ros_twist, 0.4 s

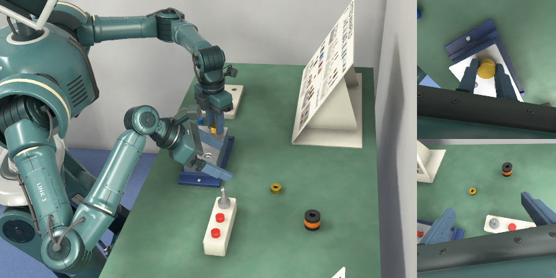R 467 -265 1035, 76 9 -64, 11 -99 0, 110. L 461 11 937, 0 0 -100, 56 -83 -1, 28. Base. Camera 460 -1263 1799, -1 82 -58, 100 -4 -8

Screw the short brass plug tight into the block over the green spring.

right_twist: {linear: {x: 0.000, y: 0.000, z: 0.000}, angular: {x: 0.00, y: 0.00, z: 0.00}}
right_gripper: {position: 0.110}
left_twist: {linear: {x: -0.001, y: 0.001, z: -0.003}, angular: {x: 0.00, y: -0.01, z: -2.04}}
left_gripper: {position: 0.016}
cmd_vel: {linear: {x: 0.000, y: 0.000}, angular: {z: 0.000}}
